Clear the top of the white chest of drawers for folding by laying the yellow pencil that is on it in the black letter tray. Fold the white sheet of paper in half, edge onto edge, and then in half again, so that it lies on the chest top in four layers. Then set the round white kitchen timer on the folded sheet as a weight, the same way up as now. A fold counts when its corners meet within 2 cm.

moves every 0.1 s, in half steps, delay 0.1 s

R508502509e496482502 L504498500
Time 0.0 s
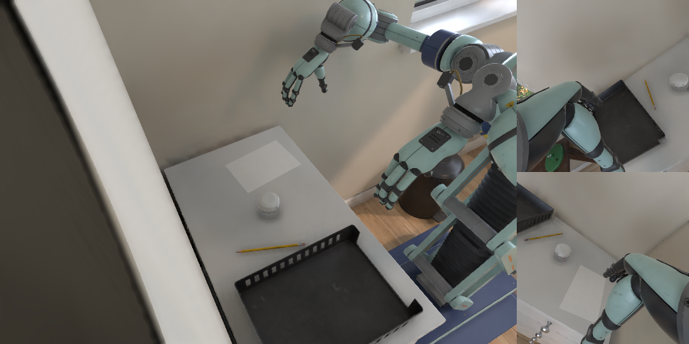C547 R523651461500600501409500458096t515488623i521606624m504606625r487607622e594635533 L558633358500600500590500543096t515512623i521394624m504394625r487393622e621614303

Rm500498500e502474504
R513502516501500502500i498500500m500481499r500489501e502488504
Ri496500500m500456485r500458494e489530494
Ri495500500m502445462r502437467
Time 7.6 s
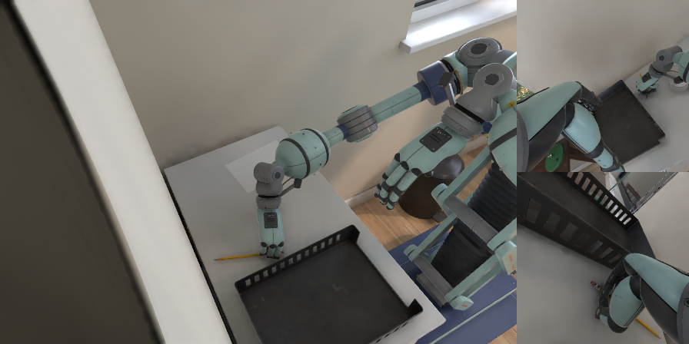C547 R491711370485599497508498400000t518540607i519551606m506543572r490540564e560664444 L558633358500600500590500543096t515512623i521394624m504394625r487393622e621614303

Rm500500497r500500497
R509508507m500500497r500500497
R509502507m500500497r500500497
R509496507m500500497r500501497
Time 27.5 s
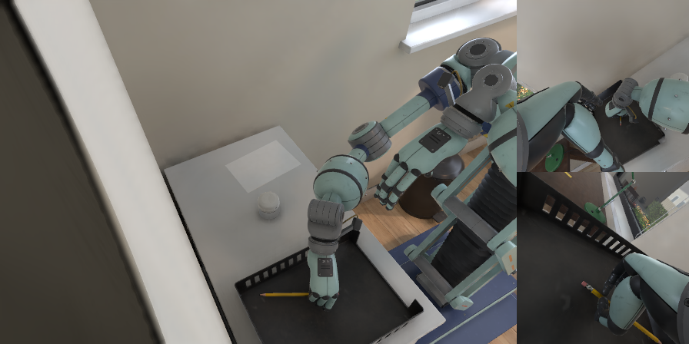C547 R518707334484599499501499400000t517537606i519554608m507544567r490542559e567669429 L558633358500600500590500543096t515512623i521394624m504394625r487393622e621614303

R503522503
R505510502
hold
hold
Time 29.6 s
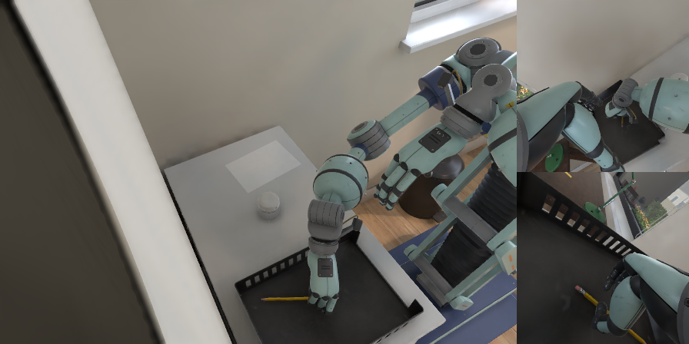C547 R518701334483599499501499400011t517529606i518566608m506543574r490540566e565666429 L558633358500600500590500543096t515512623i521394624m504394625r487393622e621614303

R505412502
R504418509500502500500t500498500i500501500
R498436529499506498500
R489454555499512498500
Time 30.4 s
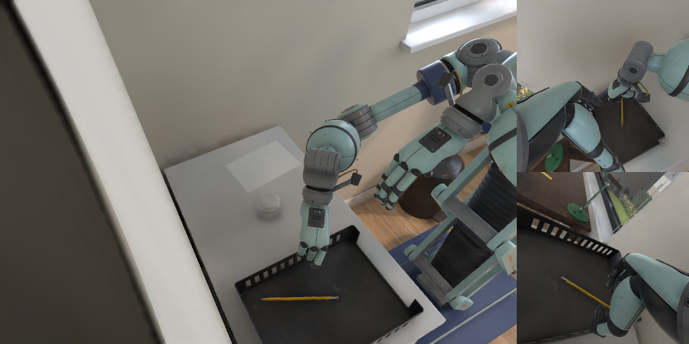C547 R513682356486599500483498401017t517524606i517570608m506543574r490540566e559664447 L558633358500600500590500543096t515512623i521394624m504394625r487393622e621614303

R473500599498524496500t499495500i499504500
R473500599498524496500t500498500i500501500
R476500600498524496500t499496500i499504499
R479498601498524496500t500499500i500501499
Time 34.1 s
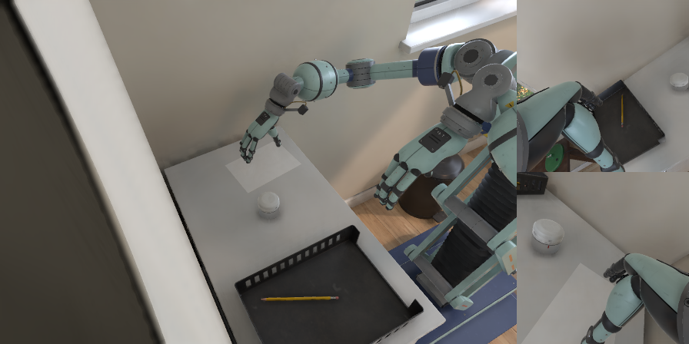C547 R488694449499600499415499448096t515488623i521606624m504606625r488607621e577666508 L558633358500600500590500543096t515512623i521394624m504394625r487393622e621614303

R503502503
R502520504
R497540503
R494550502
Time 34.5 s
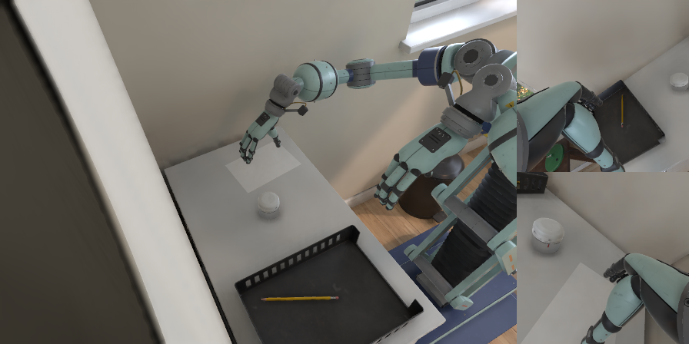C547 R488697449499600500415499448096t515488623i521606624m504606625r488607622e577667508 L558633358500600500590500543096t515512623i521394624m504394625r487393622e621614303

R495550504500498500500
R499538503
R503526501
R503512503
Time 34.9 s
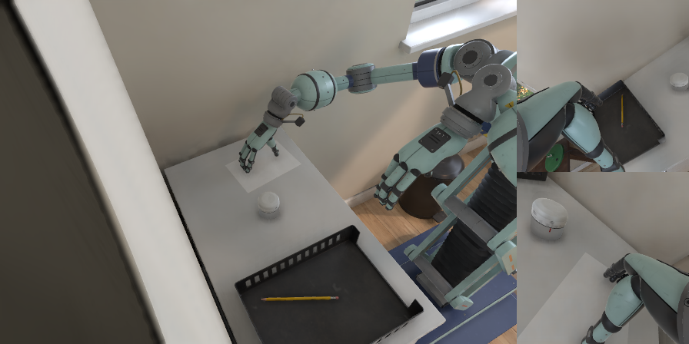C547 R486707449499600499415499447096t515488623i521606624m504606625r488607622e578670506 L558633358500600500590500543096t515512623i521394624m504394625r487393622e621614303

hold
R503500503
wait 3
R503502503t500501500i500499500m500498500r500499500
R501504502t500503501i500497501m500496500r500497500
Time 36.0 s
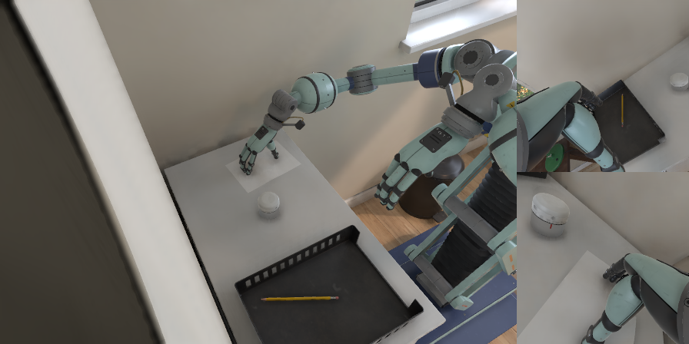C547 R486708449498600499415498447096t515489623i521603625m504605625r488604622e578671506 L558633358500600500590500543096t515512623i521394624m504394625r487393622e621614303

Rt500509502i500496501m500497500r500494500
Rt500514503i500494502m500495501
Rt500517504i500493502m500494501
Rt501516503i500494501
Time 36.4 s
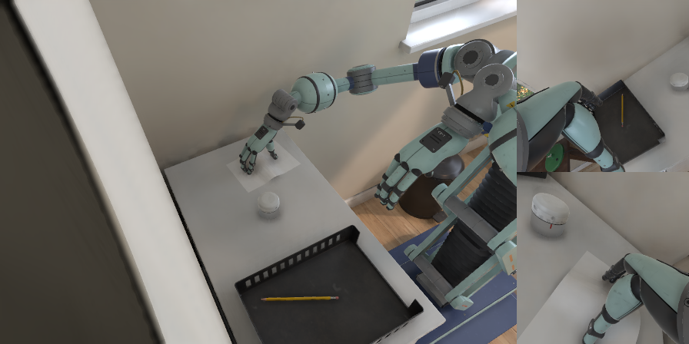C547 R486708449499600499415499447089t514496625i521598627m504602625r488598622e578671506 L558633358500600500590500543096t515512623i521394624m504394625r487393622e621614303

Rt501515502i500494501m500496500
R503510503t501514501
Rt501513501i500496500m500498500r500499500
R503510501498500501500t501512500i500496500m500497500r500498500
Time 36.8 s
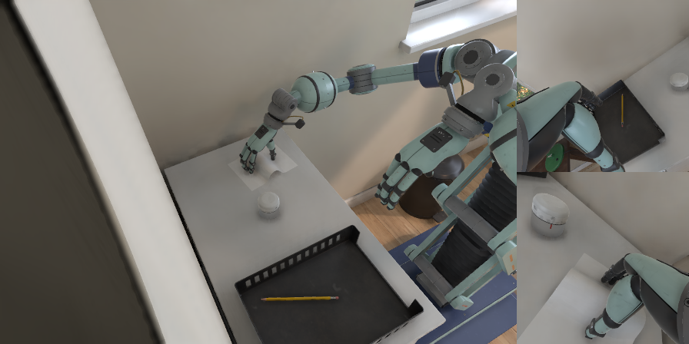C547 R486707449499600500415500447076t514504626i521592627m504598625r488598622e578670506 L558633358500600500590500543096t515512623i521394624m504394625r487393622e621614303

Rr500497500
Rt502511500i500498500
Rt502510499i500497499m500498500r500497500
Rt502510499m500497500
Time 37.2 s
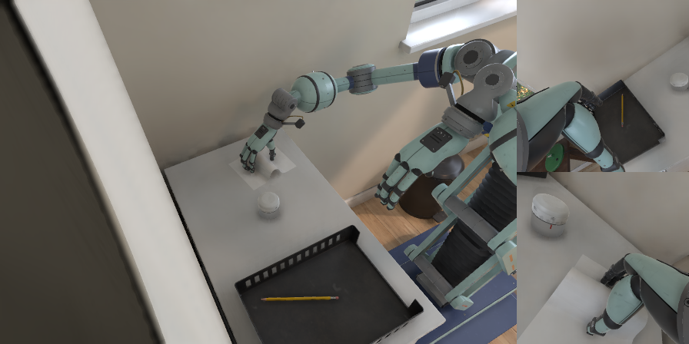C547 R486707449500600500415500447069t514508626i520588627m504595625r488595622e578670506 L558633358500600500590500543096t515512623i521394624m504394625r487393622e621614303

Rt501510499i500497499m500497500r500497500
Ri500497499m500495500r500495500
Rt501506499r500493500
Rt501503499m500496499r500493500
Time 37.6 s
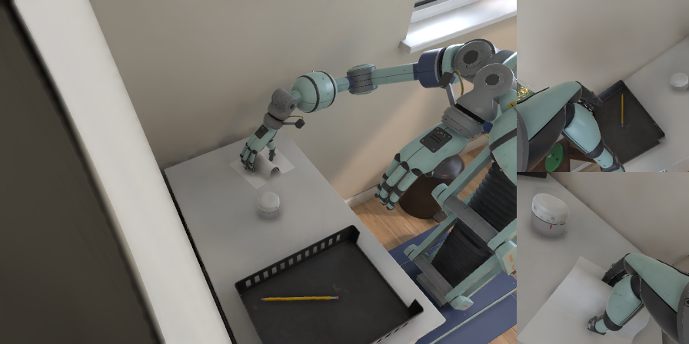C547 R486707449500600500415500447060t514512625i520584626m504590625r488589622e578670506 L558633358500600500590500543096t515512623i521394624m504394625r487393622e621614303

Ri500499500m500496500r500493500
Rr500494500
R503510501t501503500m500497500
Rt501502500
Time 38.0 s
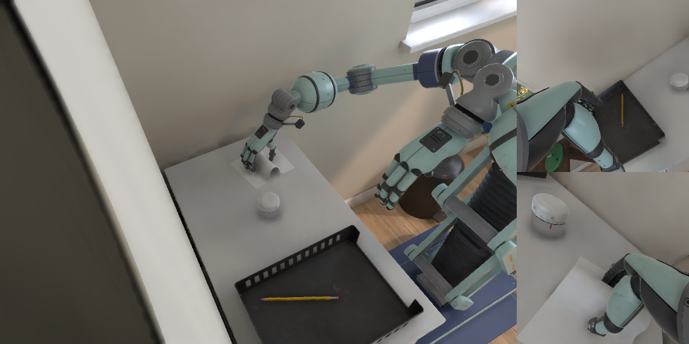C547 R486707449499600500415499447059t514511624i520583626m504587625r488581622e578671506 L558633358500600500590500543096t515512623i521394624m504394625r487393622e621614303

Rm500499500
Rt501499500i501502499m500501500r500503500
R503508501t501495500i501505499m500503500r500508500
Rt500493500i500506500m500504500r500509500
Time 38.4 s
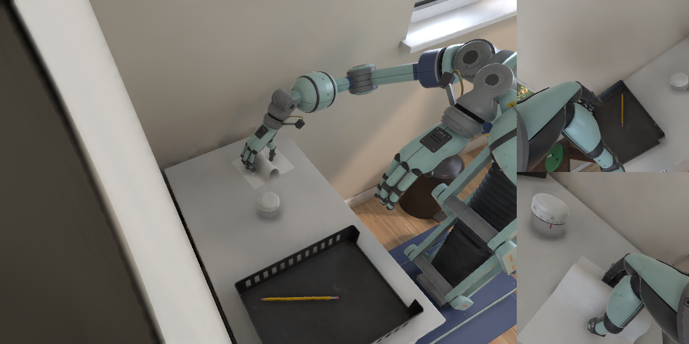C547 R486707449499600499415499447061t515510624i521585625m504587625r488584622e578671506 L558633358500600500590500543096t515512623i521394624m504394625r487393622e621614303

Rt501493500m500504500
Rt501492500m500503500
hold
Rt501494501
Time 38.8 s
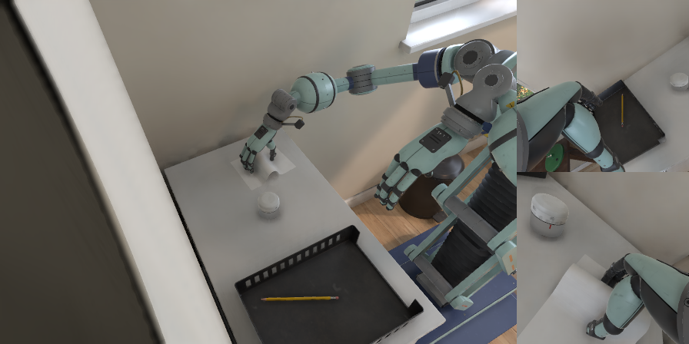C547 R486707449499600499415499447071t515504624i521590625m504590625r488590622e578671506 L558633358500600500590500543096t515512623i521394624m504394625r487393622e621614303

Rt500503501i500498500m500497501r500497500
Ri500499500m500499500r500495500
Rt500509500i500497500m500498500
R505508502t501514500i500496500m500498500
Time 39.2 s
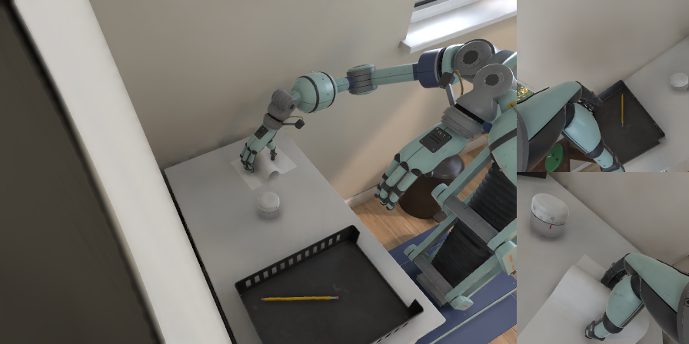C547 R486707449499600500415499447071t515503625i521588625m504589625r488586622e578671506 L558633358500600500590500543096t515512623i521394624m504394625r487393622e621614303

Rt501515500i500495500m500497500
Rt501514499i500495500m500497500r500499500
R503506501t501512499i500495500m500496500r500497500
Rt501511499i500495500m500495500r500495500
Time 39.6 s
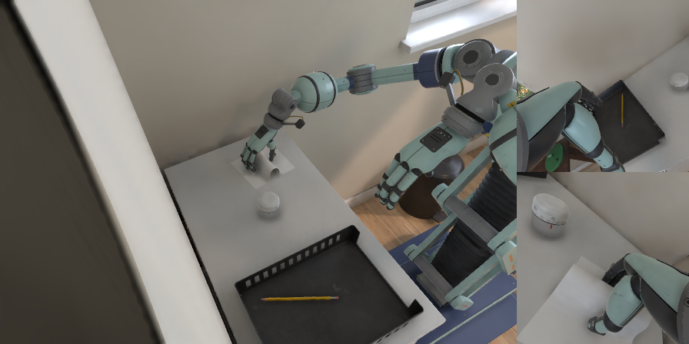C547 R486707449499600500415499447054t515515624i521582625m504586625r488584622e578671506 L558633358500600500590500543096t515512623i521394624m504394625r487393622e621614303

Rt501510499i500494499m500494499r500494500
Rt500509499i500494499m500494499r500494500
Rt500508499i500494500m500495500r500494500
R503504501t500507499i500495500m500495500r499495500
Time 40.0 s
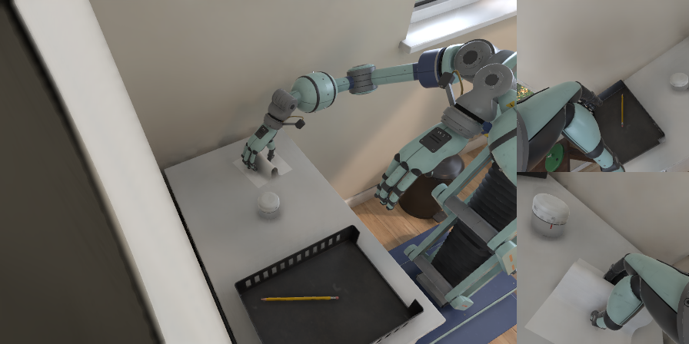C547 R486708449499600499415499447038t515524623i521575625m504579624r488577622e578671506 L558633358500600500590500543096t515512623i521394624m504394625r487393622e621614303

R501502502t500506499i500496500m500496500r499495500
Rt500505500i500495500m500496500r500496500
R503500503t500504500i500495500m500496500r500496500
R505498502t500504500m500496500r500497500
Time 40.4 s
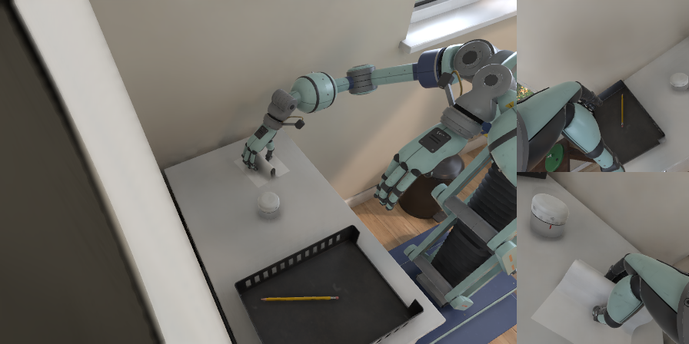C547 R486707449499600499415499447027t516530623i521570625m504574625r487571622e578671506 L558633358500600500590500543096t515512623i521394624m504394625r487393622e621614303

Rt500504499i500496499m500496500r500496500
R503496503t500504499i500496499m500496500r500496500
R503494503t500504500m500496500
R503492503t500503500i500497500r500498500
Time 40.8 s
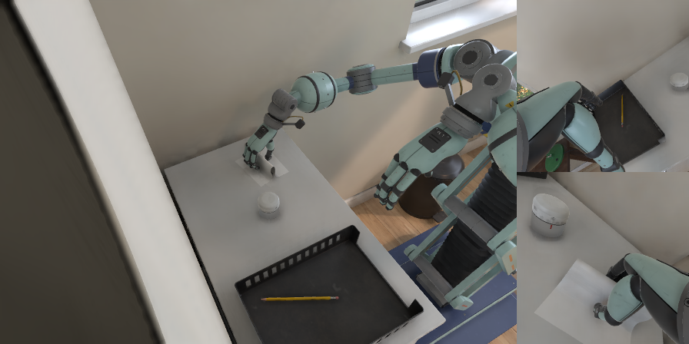C547 R486707449499600499415499447017t516535622i521566624m504569624r487567622e578670507 L558633358500600500590500543096t515512623i521394624m504394625r487393622e621614303

R503494503t500503500m500498500r500498500
Rt500503500i500497500m500498500r500497500
R503496501i500497500m500497500r500497500
R503482503t500503500i500497500r500497500
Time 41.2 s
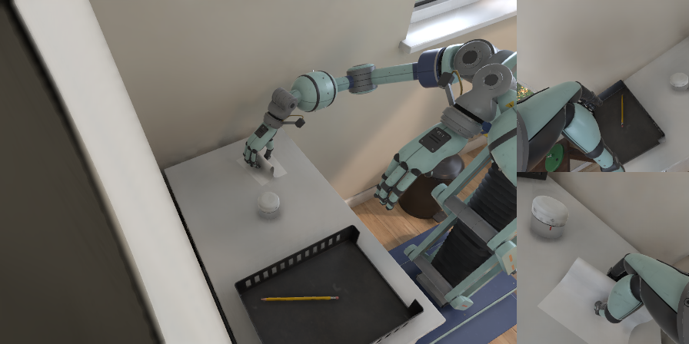C547 R486706449499600499415499447011t516538622i521563624m504566624r487564622e578670507 L558633358500600500590500543096t515512623i521394624m504394625r487393622e621614303

R503466503t500503499i500497500m500497500r500497500
R503452503t500503499i500497500m500497500r500497500
R505448502t500503499
R503448501i500498500m500498500r500498500
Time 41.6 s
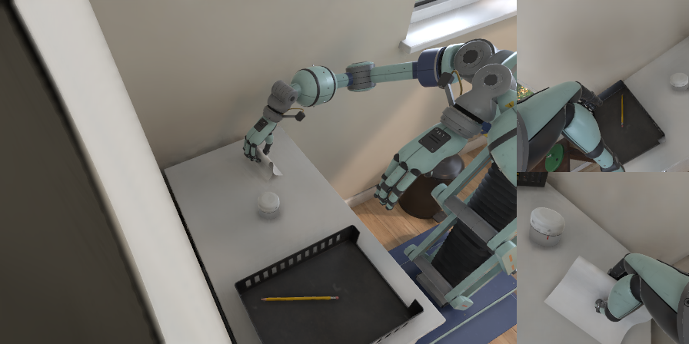C547 R486697449499600499415499447004t516541621i521559624m504562624r487560622e577667507 L558633358500600500590500543096t515512623i521394624m504394625r487393622e621614303

R500450500t500502500m500498500r500498500
R489462496496496506500t500502500i500498500r500498500
R476476491489490514500t500502500m500498500r500498500
R465494485484486518500i500498499r500498500
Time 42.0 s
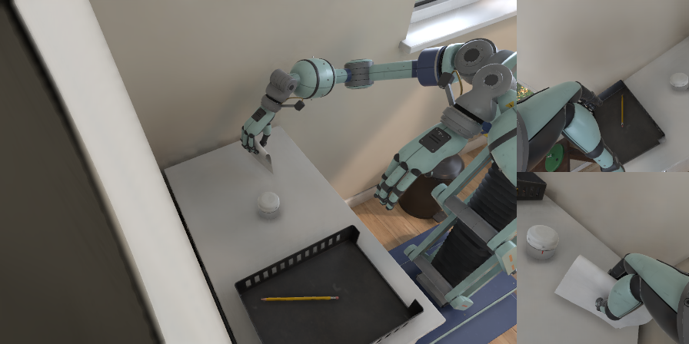C547 R483689448494600495418493444001t516543621i521558624m504560624r487558622e575665506 L558633358500600500590500543096t515512623i521394624m504394625r487393622e621614303

R456504480481484521500t500502499i500497499m500498499r500498500
R455508476482484523500t500503499
R454506479482484523500m500499500
R459504481484486522500
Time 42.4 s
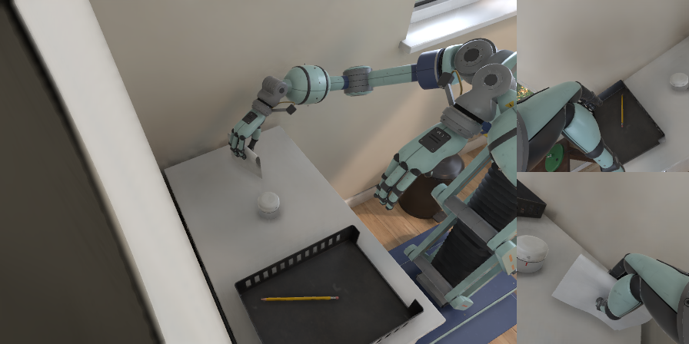C547 R472690442480596480428472436000t516544621i521557624m504558624r487556622e573670500 L558633358500600500590500543096t515512623i521394624m504394625r487393622e621614303

R469502483486488519500
R483500490491494510500m500499500r500499500
R497500497495498504500i500497499
R503498501
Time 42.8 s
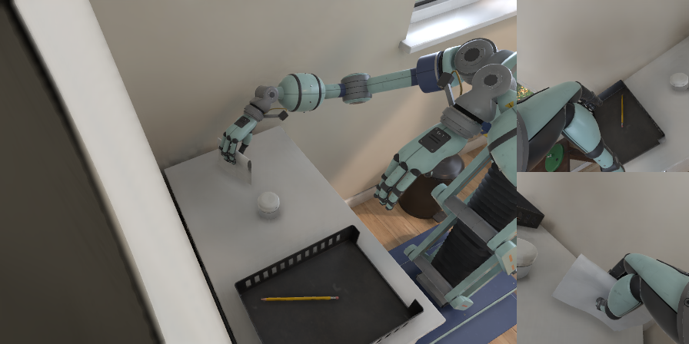C547 R466691439473592472435461435000t516544621i521557624m504558624r487556622e571672495 L558633358500600500590500543096t515512623i521394624m504394625r487393622e621614303

hold
hold
R511514510497500503500
R519530518492500508500t501507497i500494498m500498499
R520532522t501508497
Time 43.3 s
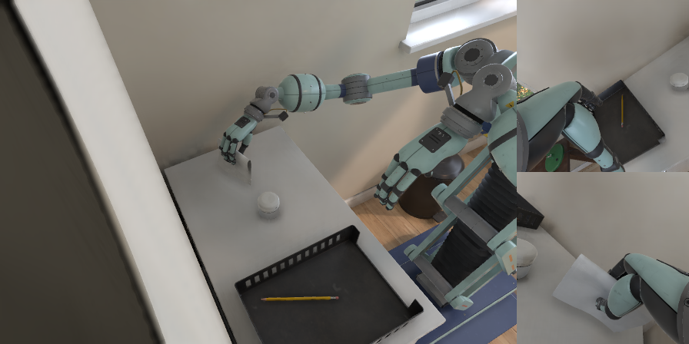C547 R467693440471591471436459435000t516544621i521557624m504558624r487555622e574675497 L558633358500600500590500543096t515512623i521394624m504394625r487393622e621614303

R520526522
R523524523
R525524522t500508497
R525522522e505506502
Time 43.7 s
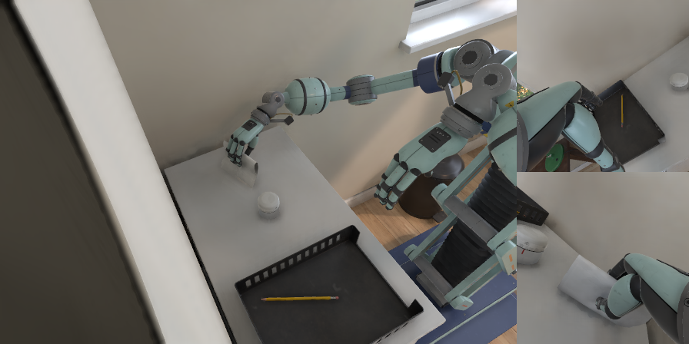C547 R471699444470590469437457436000t516544621i521557624m504557624r487555622e579678501 L558633358500600500590500543096t515512623i521394624m504394625r487393622e621614303

R523522523i499493498
R521518524r500499500
R522514521
R522512521t501509497m500498500
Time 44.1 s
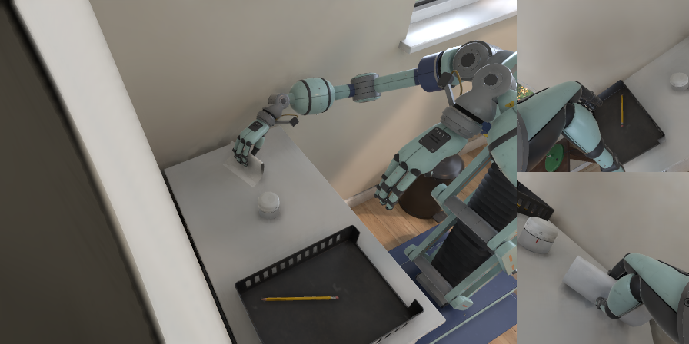C547 R475704449470590469437457436000t516544622i520557625m504557624r487555622e584679506 L558633358500600500590500543096t515512623i521394624m504394625r487393622e621614303

R521512519502500499500
R516508511510500489500t500504499i500495499m500499500r500501500
R511502504520500480500t500496501i500499500m500502500r500504500
R508498503525500476500t499487502i500505500m500506500r500509500
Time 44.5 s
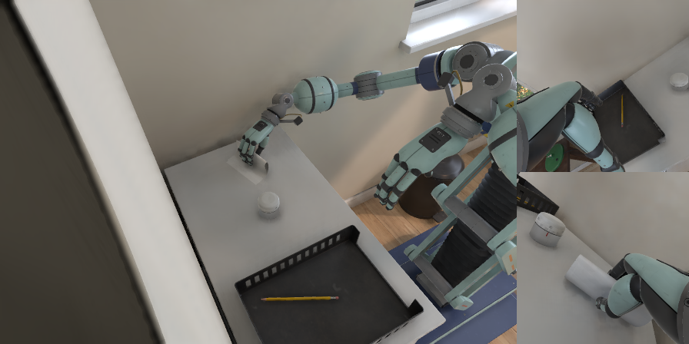C547 R479707452475593474434464434000t516544622i521557625m504557624r487555622e583676508 L558633358500600500590500543096t515512623i521394624m504394625r487393622e621614303

R508498503525500476500t499490502i500502500m500502501r500504500
R509498505522502480500t499490502i501505501m500504501r500505500
R508498509519502483500r500502500
R508500509515500485500t500490501i500506500m500505500r500505500
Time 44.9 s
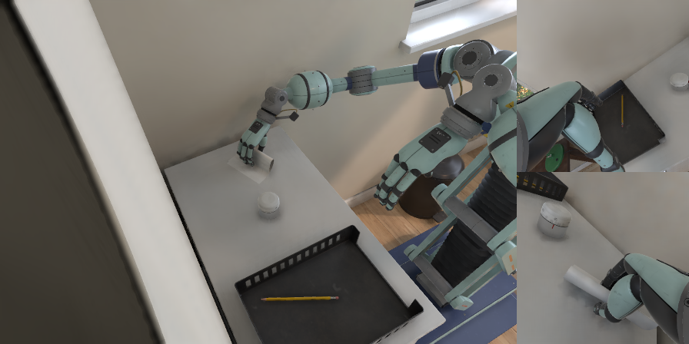C547 R480707453491599491430487430013t515533624i521561625m504561625r487562622e577670506 L558633358500600500590500543096t515512623i521394624m504394625r487393622e621614303

R508500508513500485500t500495500i500501500m500501500r500501500
R509500505512500488500t500495500i500503500m500503500r500503500
R509498505509500492500t500499500i500501500m500501500r500501500
R509496507507500495500t500498500i500505500m500505500r500505500
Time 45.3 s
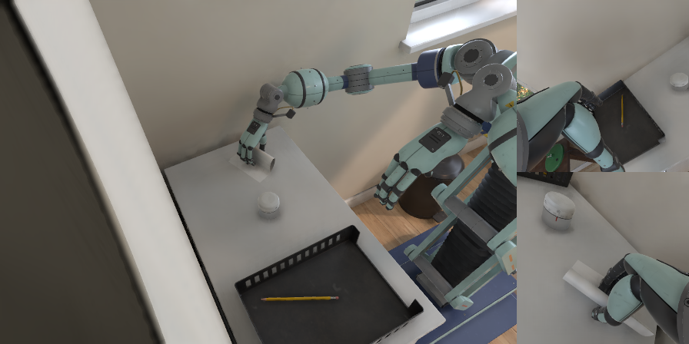C547 R482707454501600501430502429023t515526625i521565626m504565625r487565622e574668503 L558633358500600500590500543096t515512623i521394624m504394625r487393622e621614303

R509496507505500496500t500501500i500501500m500501500r500502500
R510496509503500497500t500498500i500504500m500504500r500504500
R509498507503500497500t500499500i500501500m500501500r500501500
R509498507503500497500t500496500i500504500m500504500r500504500
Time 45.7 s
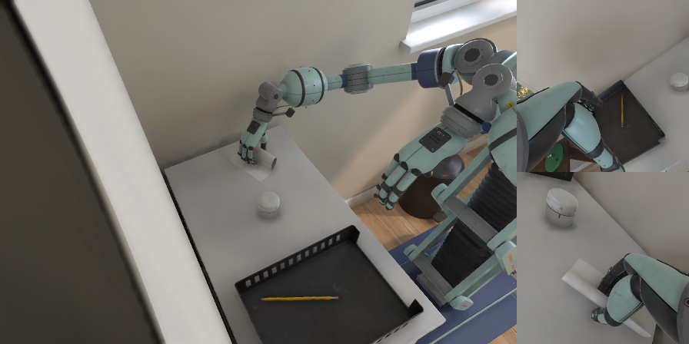C547 R483707456505600505430507429028t515525625i521568626m504568625r487569622e573667503 L558633358500600500590500543096t515512623i521394624m504394625r487393622e621614303

R509498507503500497500t500493500i500506500m500507500r500506500
Rt500490500i500509500m500510500r500509500
R505498502504502498500t500489500i500511500m500511500r500511500
R502490499511502491500t501489500i500511500m500511500r500511500
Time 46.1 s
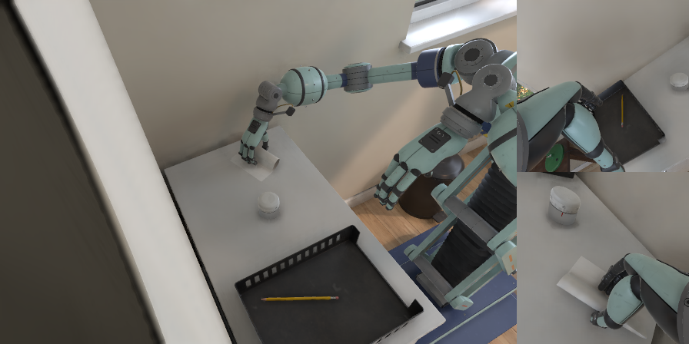C547 R484706457507599507430510430048t514516625i521578626m504579625r487579622e573666503 L558633358500600500590500543096t515512623i521394624m504394625r487393622e621614303

R498482496518502481500t501501500i500499500m500498500r500499500
R498474496513510485500t500501500i500499500m500498500r500498500
R500468500505522496500t500499500i500501500m500501500r500501500
R505464507498530505500t500493500i500507500m500507500r500507500
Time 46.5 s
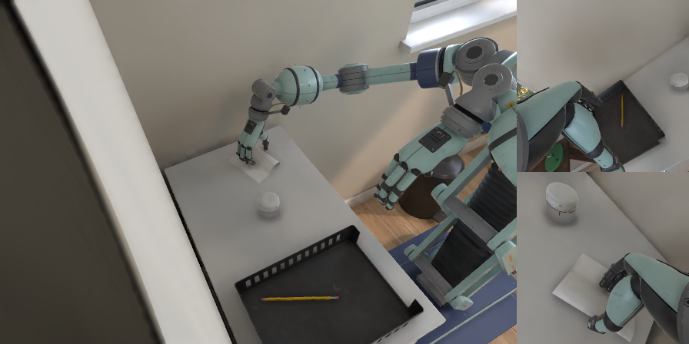C547 R484703456517597515427523435051t515514625i521580626m504580625r487580622e568663498 L558633358500600500590500543096t515512623i521394624m504394625r487393622e621614303

R506460508494534511500t500499500i500501500m500501500r500501500
R506464508494536511500t500498500i500502500m500502500r500502500
R504466505493536509500t500500499i500499500m500499500r500500499
R504470505493534509500t500499500i500501500m500501500
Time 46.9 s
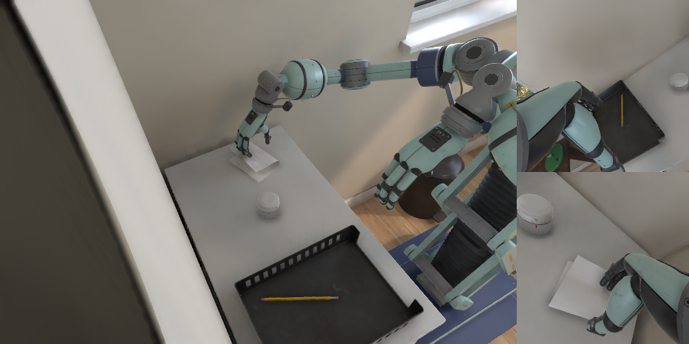C547 R484695457513599508412516455059t515510625i521584626m504584625r487584622e571662503 L558633358500600500590500543096t515512623i521394624m504394625r487393622e621614303

R505476507493534509500t500501500i500499500m500499500r500499500
R505482507497536508500t500504500r500496500
R507490506500536504500t500509500i500496500m500497500r500494500
R508496503499536503500t500501500i500498500m500498500r500499500
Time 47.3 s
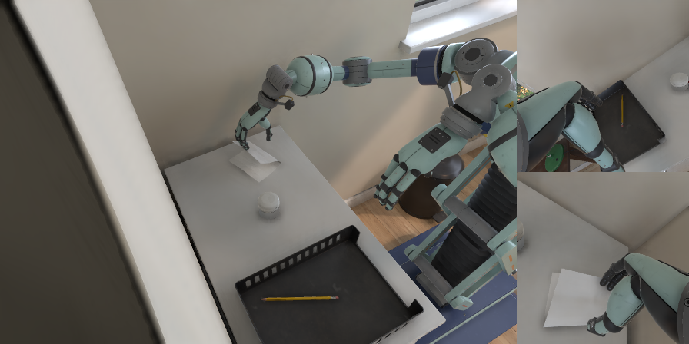C547 R484690458508600502402508484055t515513624i521583626m504583625r487581621e573662506 L558633358500600500590500543096t515512623i521394624m504394625r487393622e621614303

R508500503499538503500t500503500i500497500m500498500r500498500
R506500504502538504500t500498500i500499500r500501500
R507500506502536504500t500501500i500498500m500498500r500499500
R507500506499536503500t500503500i500498500r500496500e483504470
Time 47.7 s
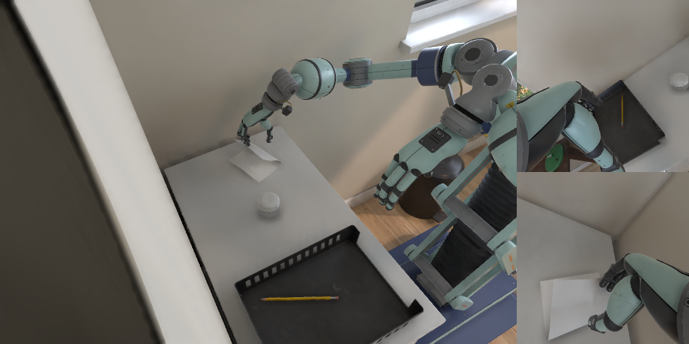C547 R485690458506600500401506509051t515514625i521580626m504581625r487581621e573664504 L558633358500600500590500543096t515512623i521394624m504394625r487393622e621614303

R509500505499536503500t500501500m500498500r500498500
R506498504502536504500t500502500i500498500r500497500
R505500502502536504500t500506499i500495499m500497499r500495500
R506500504501538502500t500500499i500499500m500499500r500499500
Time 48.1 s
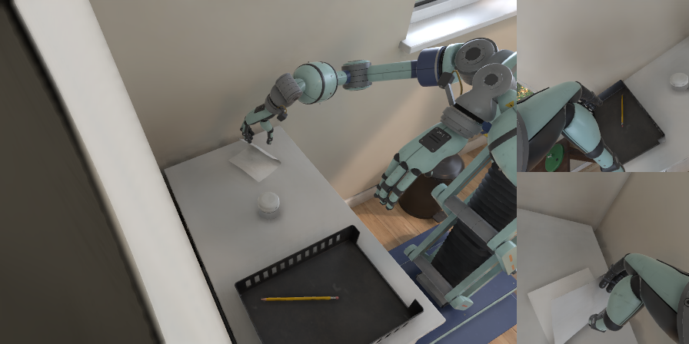C547 R485690459503600499407504536047t515516625i521578626m504579625r487578621e571665501 L558633358500600500590500543096t515512623i521394624m504394625r487393622e621614303

R509502505501538502500t500504500i500497500m500498500r500497500
R509502505502536504500t500499500i500500501r500501500
R507500506502536504500t500501501i500498500r500499500
R507500506501536502500t500506499i500495499m500498499r500496500
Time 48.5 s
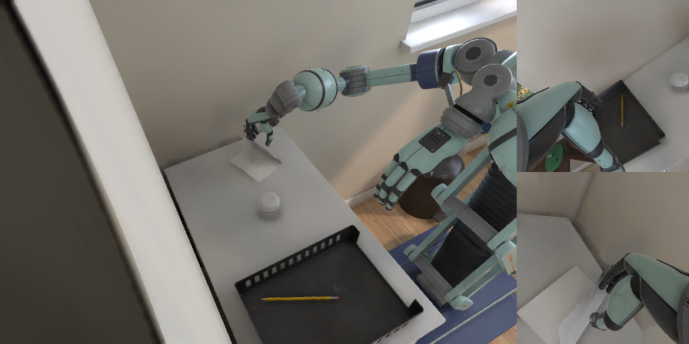C547 R486691459501600499420501561042t515519624i521575626m504577625r487575622e569667496 L558633358500600500590500543096t515512623i521394624m504394625r487393622e621614303

R508500503501534502500t500499500i500498499m499500500r500499500
R506500504501522502500t500499500i500501500m500498500r500501500
hold
hold
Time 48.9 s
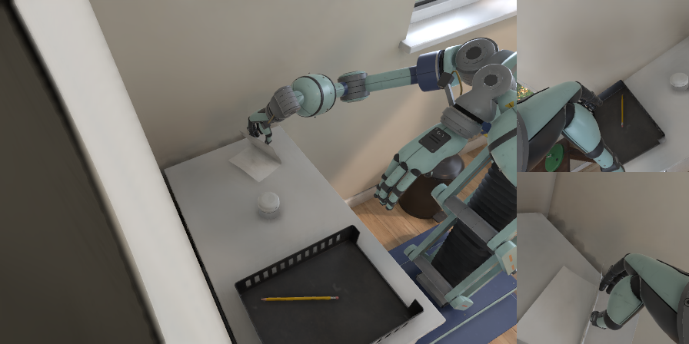C547 R486691460499600499434500575040t515520624i521574625m504575625r487574622e568668493 L558633358500600500590500543096t515512623i521394624m504394625r487393622e621614303

hold
hold
hold
hold
R502516499500498500500
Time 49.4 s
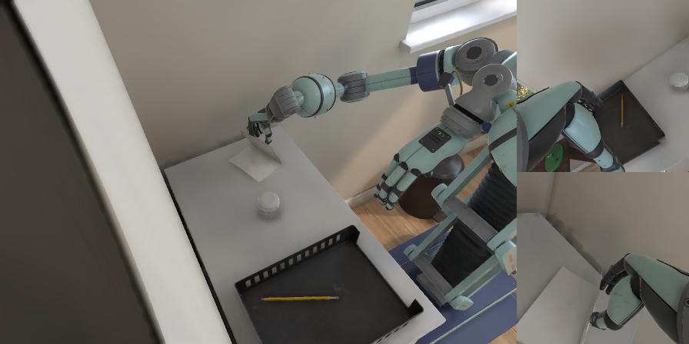C547 R487691460499600499434500575040t515519624i521574625m504574625r487575622e568668493 L558633358500600500590500543096t515512623i521394624m504394625r487393622e621614303

R502532499498494501500
R499540498498492501500
R497542499500492500500
R500538500500494500500
